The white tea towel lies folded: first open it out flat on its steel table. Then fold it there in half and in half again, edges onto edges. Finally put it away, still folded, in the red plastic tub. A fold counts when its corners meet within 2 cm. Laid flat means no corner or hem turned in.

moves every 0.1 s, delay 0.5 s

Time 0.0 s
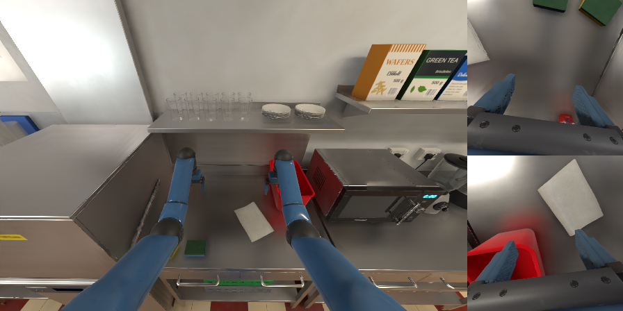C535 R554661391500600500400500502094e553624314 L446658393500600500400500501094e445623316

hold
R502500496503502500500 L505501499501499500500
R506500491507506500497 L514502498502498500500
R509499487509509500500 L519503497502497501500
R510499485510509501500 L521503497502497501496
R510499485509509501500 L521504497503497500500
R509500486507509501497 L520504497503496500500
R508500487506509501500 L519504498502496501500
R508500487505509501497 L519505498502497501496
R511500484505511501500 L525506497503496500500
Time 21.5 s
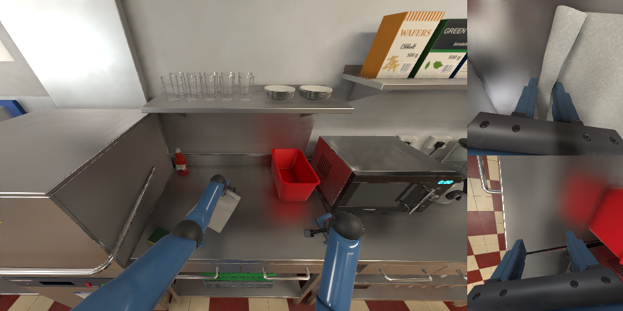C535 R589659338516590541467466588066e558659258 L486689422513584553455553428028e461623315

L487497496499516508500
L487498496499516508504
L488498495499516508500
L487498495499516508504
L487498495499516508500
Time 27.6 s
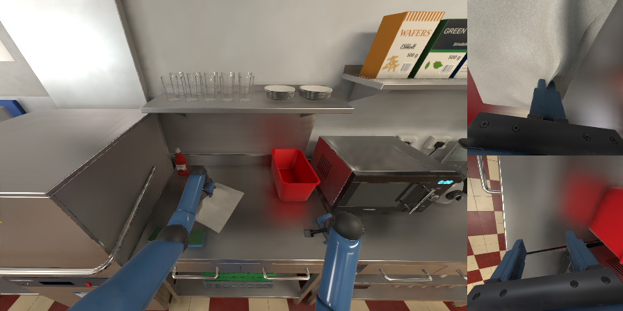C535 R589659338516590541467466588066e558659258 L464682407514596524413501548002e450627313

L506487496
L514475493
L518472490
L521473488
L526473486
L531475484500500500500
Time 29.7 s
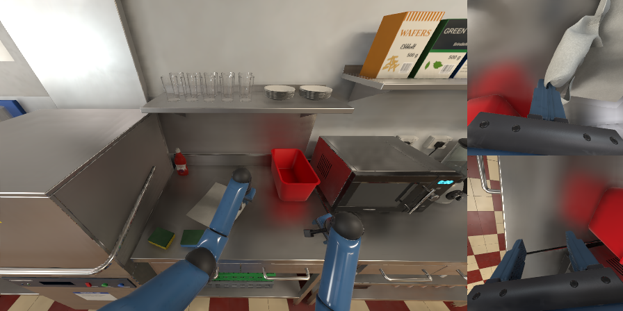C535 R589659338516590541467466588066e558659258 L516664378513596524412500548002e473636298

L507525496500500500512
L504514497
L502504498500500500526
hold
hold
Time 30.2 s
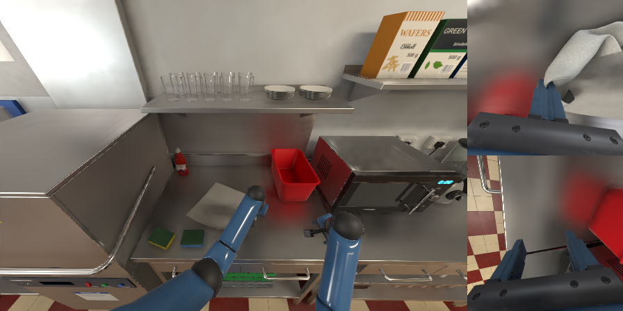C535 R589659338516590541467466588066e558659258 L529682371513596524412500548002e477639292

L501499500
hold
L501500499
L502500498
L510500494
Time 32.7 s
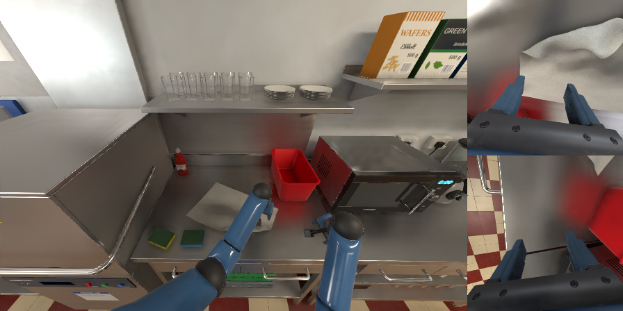C535 R589659338516590541467466588066e558659258 L534674368513596524412500548065e480637292

R475504512499502502500 L467499503494483501500
R475504512500501502500 L467499503493483501500
R476505511499501503500 L468499502493483501500
R476505511498501504500 L469499502494483501500
R476505511499501504500 L469499502494483501500
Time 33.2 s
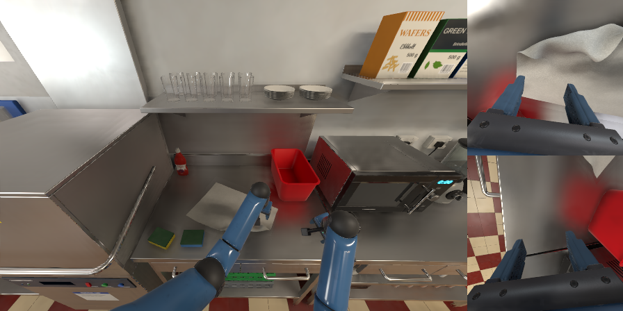C535 R586660339515591540469466589066e557659259 L530673369511597522409501542065e479637293

R476504511500501505500 L469499502494483501500
R477504511499501505500 L469499502494484501500
R478504510499501505500 L470499502494484501500
R480504509499500505500 L473499502494483501500
R482503509498499505500 L477500502494484501500
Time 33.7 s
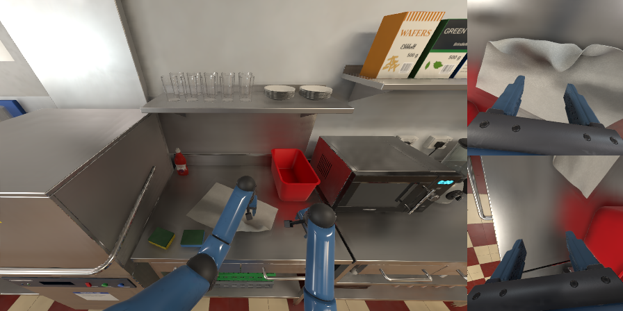C535 R572663346512592537473467590066e555659262 L512673370504599513400503509065e474638295

R484503508498493501500 L481500501498489500500
R486504506498486497500 L484500501502494499500
R488502505498483496500 L487500501503496499500
R490502504498482495500 L490501500501496500500
R492502504499483495500 L491501500500495500500
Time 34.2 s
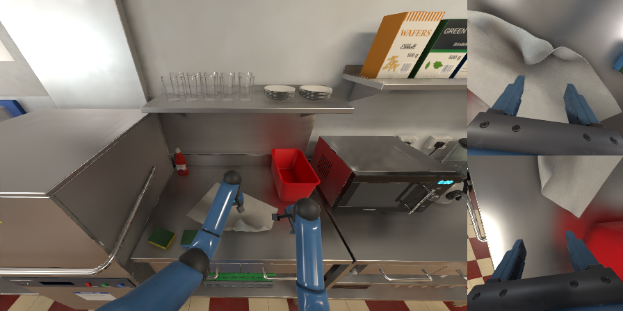C535 R560665352504594535477467592066e554658266 L496673371501600502403501477065e468637299

R492502504499483495500 L492501501500495500500
R492502504499483495500 L493501501499496500500
R493502504499483495500 L493502500497496501500
R493502504498483495500 L493501500498496501500
R493502503498483495500 L493501501499496500500
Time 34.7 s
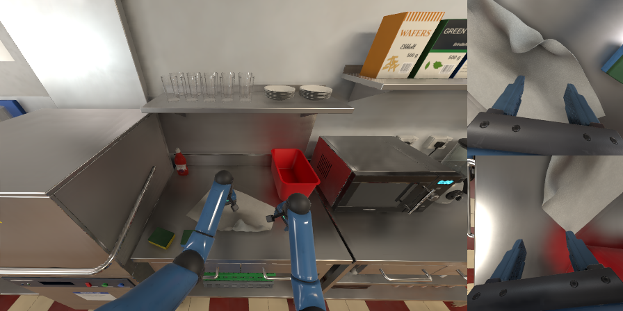C535 R553667355500595531451473583066e552656270 L488673372501600503406502465065e463639299

R493502503499483495500 L492501500500495500500
R492502504500483496500 L492501500500495500503
R492502504499483496500 L493501500500496500500
R493502503499483495500 L493501501500496500500
R493502503499483496500 L492501501500495500500
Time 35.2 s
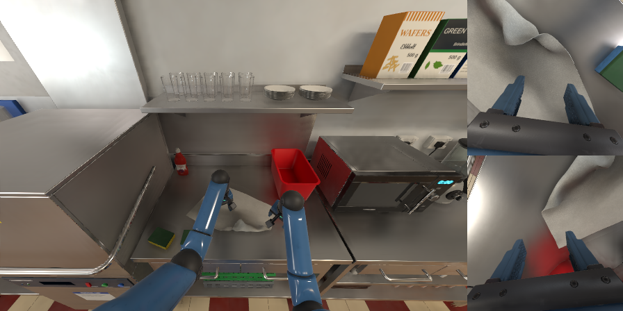C535 R549669357500596529424481562066e551655273 L484674372500600500409501458065e462639299

R493502504498483496500 L492502500501495500500
R493502504498483496500 L493501500501496500500
R492502504498483496500 L493501500500496500500
R492503503498483496500 L493501500500496500500
R492502503498483496500 L492501500500495500500
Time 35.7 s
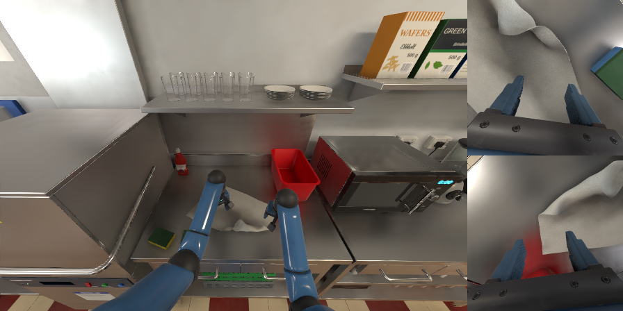C535 R545670359499596527407489534066e550655275 L480675373501600500414501450068e460640299

R493502504498483496500 L492501501500495500500
R493502504499483496500 L493501501500496500500
R493502503499482497500 L493501501500496500500
R493502503498482497500 L492501500500496500500
R492502504498483497500 L492502500501495500500
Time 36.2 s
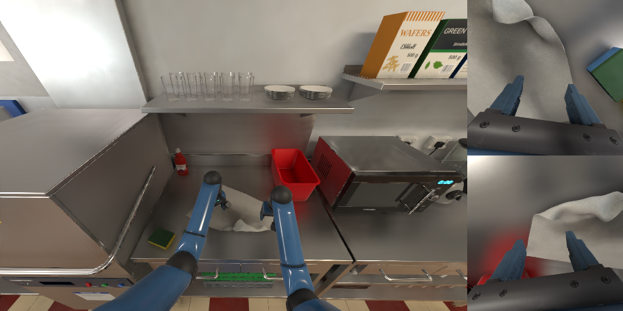C535 R541672362498597522400498501066e548653279 L476676373501600501418501442068e458641298

R492502504499483497500 L493501500501495500500
R493502503498483497500 L493501500500496500500
R493502504498483497500 L492501500500496500500
R493502504499482497500 L492501500500495500500
R493502503499482497500 L493501501500495500500
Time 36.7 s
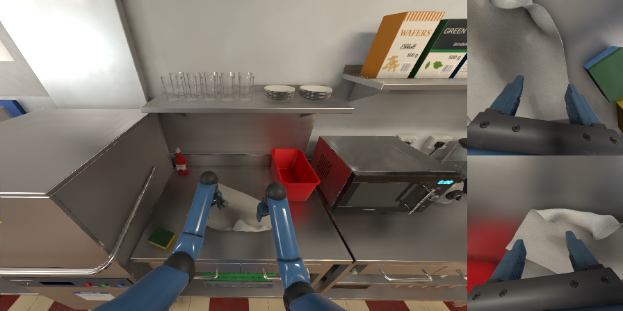C535 R537673364498598518406504467066e547651282 L471676373501600501424501435068e456641298

R492502503498483497500 L493501501500496500500
R492502504498483498500 L492501500500496500500
R493502504498482498500 L492502500500496500500
R493502503498482498500 L493501500500495500500
R493501504499483498500 L493501500501495500500
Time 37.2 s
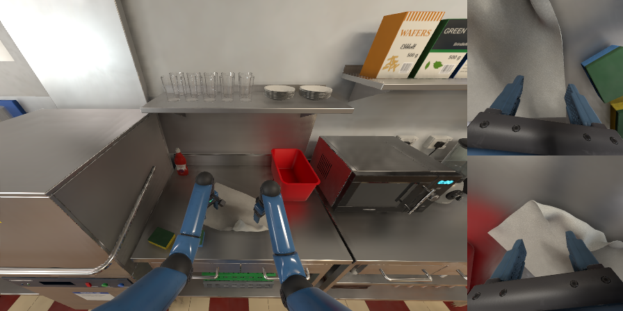C535 R533674366498599515422508437066e545649285 L467677374501600502430502429068e454642297

R493502504499483498500 L493501501501496500500
R492502503497482498500 L492501501500496500500
R492502504496482498500 L492501500500496500500
R493502504496482499500 L493501500500495500500
R493502503496483499500 L493501501500495500500
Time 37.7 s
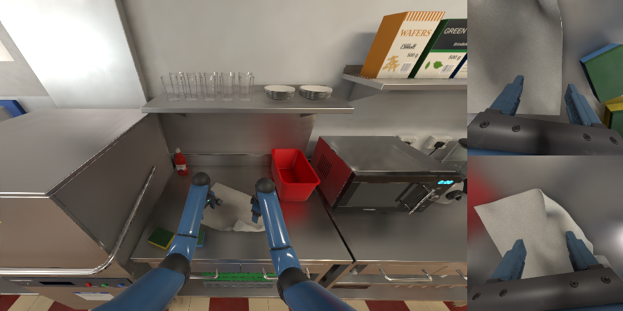C535 R529676368498599510448508415066e543647289 L463678374501600502436502423068e452642297

R492502503498483499500 L493501501500496500500
R492502504500482499500 L492501500500496500500
R493502504500482500500 L492501500501495500500
R494501503500484500500 L493501500501496500500
R496501502501490500500 L496501500500498500500
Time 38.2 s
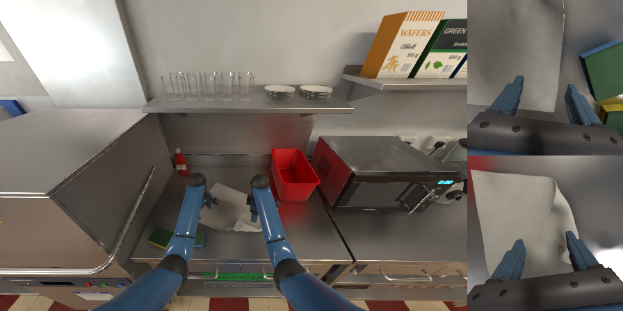C535 R525677371499600503481503402066e541643294 L459679374501600502443502418068e450643297

hold
hold
R500499499
R500501499
R500512499499500500500
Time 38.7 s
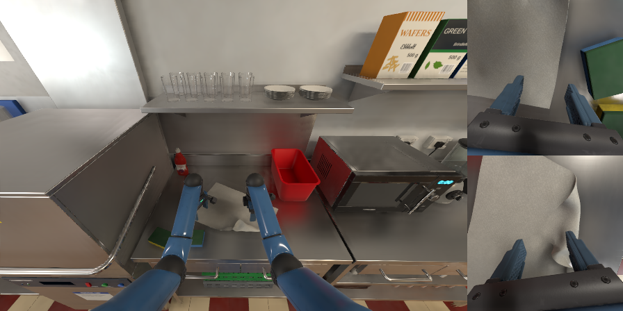C535 R521678373499600502513502401066e539641297 L455680375500600503450503414068e449643297

R501523499498501500497
R502526499
R501523499
R500518499
R500513499
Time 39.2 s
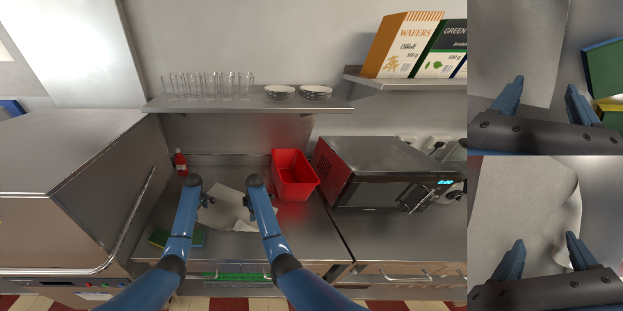C535 R520679373499600502514502401066e539641296 L455680375500600503450503413068e448643297

R500507499
R500502500500500499490
R500500498
R501500495500500500490
R501500494
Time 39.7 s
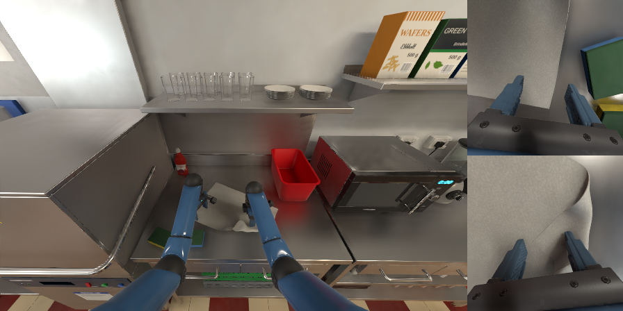C535 R521692372499600500513500401063e539642295 L455680375500600503450503413068e448643297

R501500494500500500490
R501500493
R501499494500500500490
R500500495
R500500495500500500490
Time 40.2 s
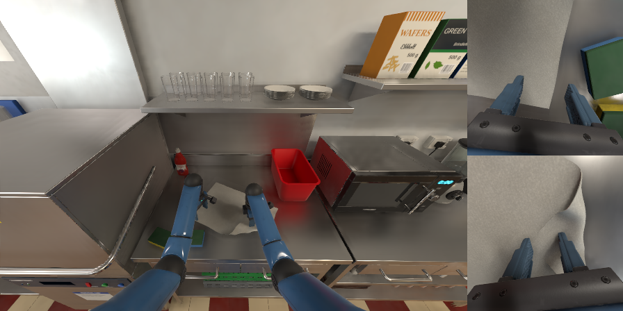C535 R521693371500600500513500401043e539643294 L455680375500600503450503413068e448643297

R501500495500500500490
R501500496500500500495
R501500496
R500500495500500500495
R500500495
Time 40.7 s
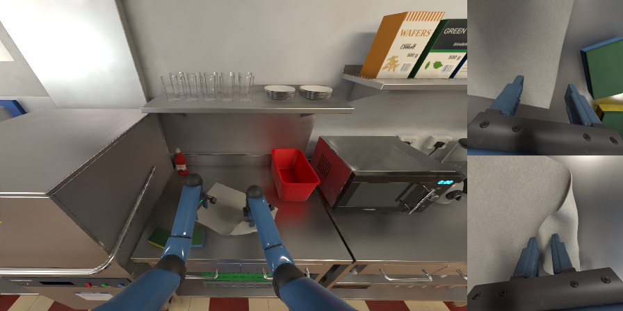C535 R521693368500600500513500401016e540645291 L455680375500600503450503413068e448643297

R501500496
R501500497
hold
hold
hold
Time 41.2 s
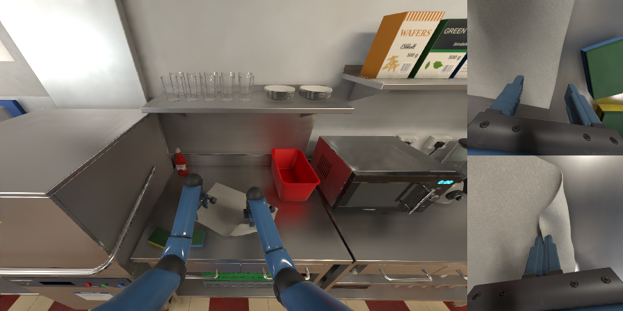C535 R522693365500600500513500401003e540647288 L455680375500600503450503413068e448643297

R500488498
R500478495
R501480489
R503487483500500500500
R504493476504500502500
R504498472508500503500
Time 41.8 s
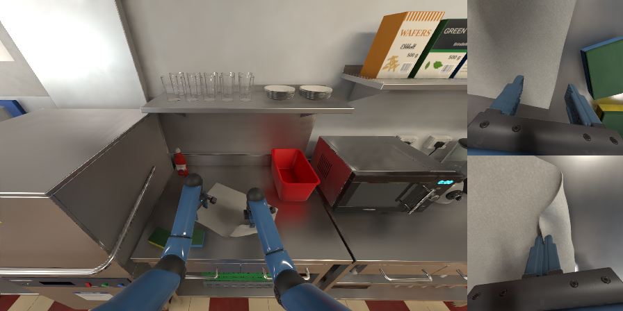C535 R522693364500600500513500401003e540648287 L455680375500600503450503413068e448643297

R504501470507500502500
R503504472504500501500
R503511479500500500500
R502515487498500499512
R501511494
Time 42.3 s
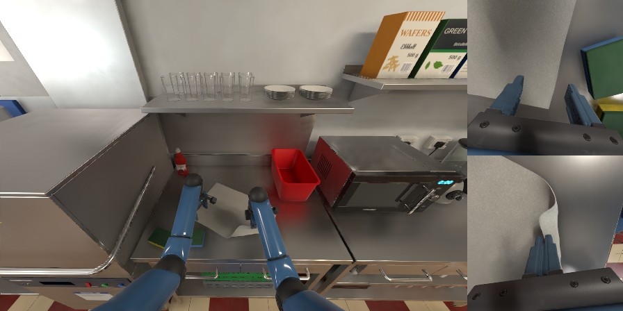C535 R523684357499600504513504401003e542651281 L455680375500600503450503413068e448643296

R500504497499500500526
hold
R500499499
hold
R500500498
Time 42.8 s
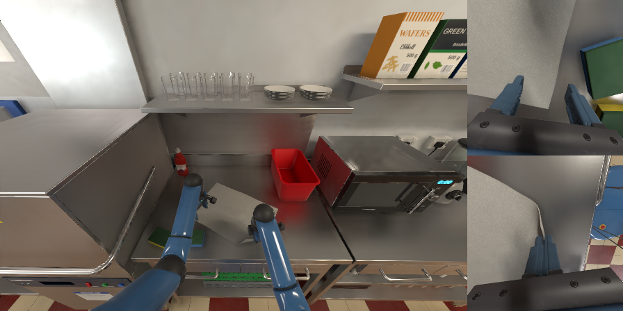C535 R524688344497600509513510401003e545657266 L455680375500600503450503413068e448643297

hold
R501500497
R502500489501500500500
R503501480502500500500
R503502475502500501500
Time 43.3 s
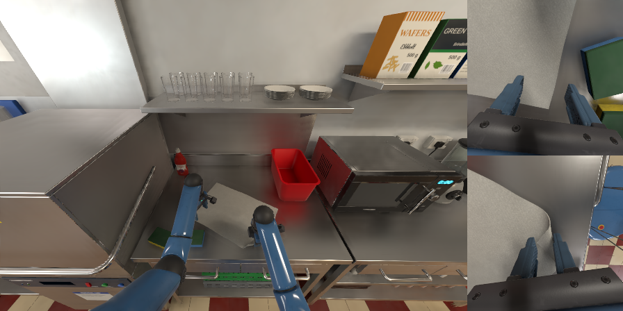C535 R525689343497600509513509401029e545658265 L455680375500600503450503413068e448643297

R503502475502500501500
R503503475502500501500
R503500478503500501500
R501485489504500501500
R499470501505501502518
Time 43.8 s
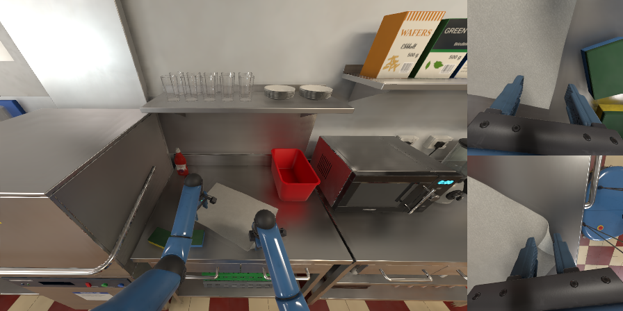C535 R525690338497599510513510401029e547659260 L455680375500600503450503413068e448643296

R496471508506506503500
R493479510505512504537
R492485511503514505500
R492488511501513505500
R495493506500508503500
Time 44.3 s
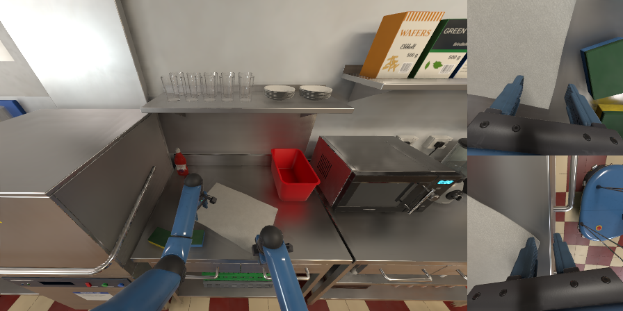C535 R527688327495599516513516402029e550661247 L455680375500600503450503413068e448643297

hold
R500500500
hold
R499499500500501501500 L500499500
R493496505499505504500 L500494500503499501500
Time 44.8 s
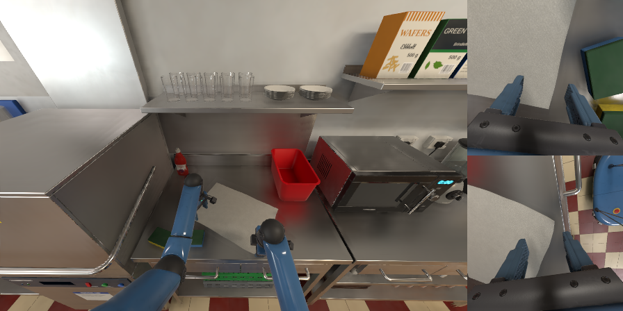C535 R523676332492597525492524403065e548661252 L455680375500600503450503413068e448643297

R488492510499509507503 L500489499506499501500
R485491512498511509500 L500487499507500502500
R485491512498512510504 L499486499506500502500
R485490512498512510500 L500487499506500501500
R485490512498511510500 L500487499507500501500
R485491512499511509500 L500486499507499502500
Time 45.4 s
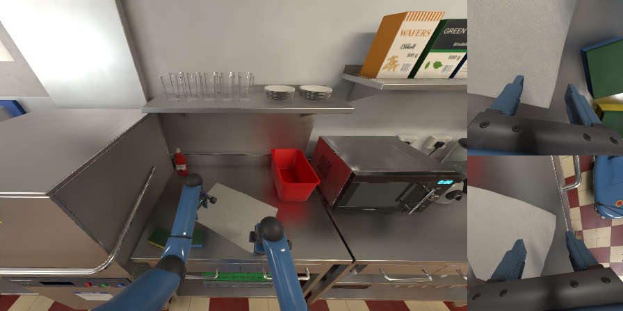C535 R521675334490596524485523404066e548660254 L455679375500600505450504413068e448644296

R486492511499511509500 L500488499506499502500
R491494506499507506500 L500493499
L500497500501500500500
hold
hold
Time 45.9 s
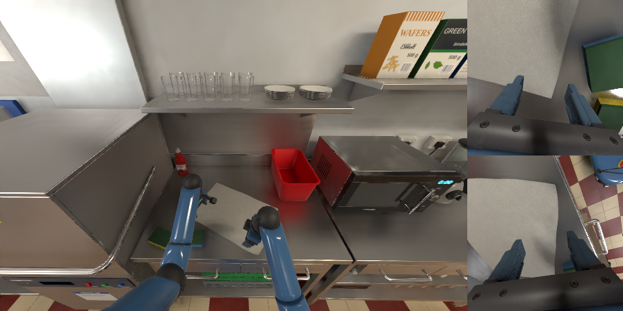C535 R513670340478594524461514409070e545659262 L455671375497598518450514414068e449647292

R500501500 L500501500
R500505500e500505500 L500505500e500505500
R500512500e500513500 L500513499e500514500
R500520500e500520500 L500520499e500520499
R500524500e501522498 L500523500e500522499
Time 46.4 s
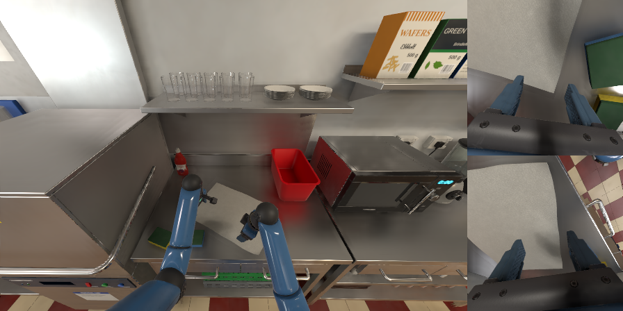C535 R509668343473593526450509414070e544658265 L455668374496597524451518415068e449648290

R500524500e501521498 L500524501e500521499
R500521500e500520499 L500521500e500520499
R500514499e499519503 L500514499e500519501
R500506499e499512503 L500506499e500511502
hold
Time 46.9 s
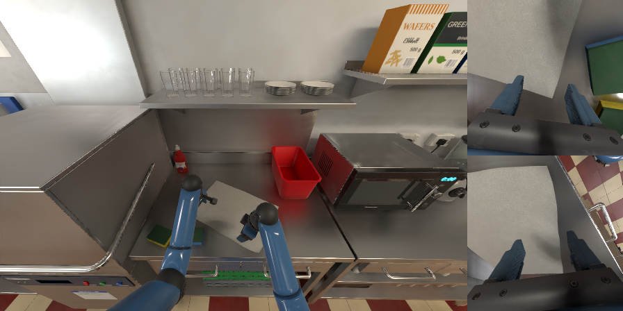C535 R509669343473593526450510414070e545657264 L455669374496597523451518415068e449647290

hold
hold
hold
R501507501496500498500 L500508501493500499500
R501514502492500495500 L500515502487500499500
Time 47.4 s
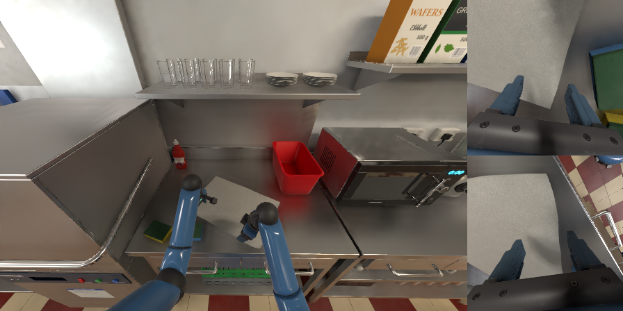C535 R509668343473593526450510414070e544658265 L455668374496597524451518415068e449648290

R501516502492500496500 L500517502488501499500
R501515502495500497500 L501516501492501499500
R501514500497500498500 L501514500495500499500
R500512498497500498500 L501512499496500500500
R500507498 L500507499
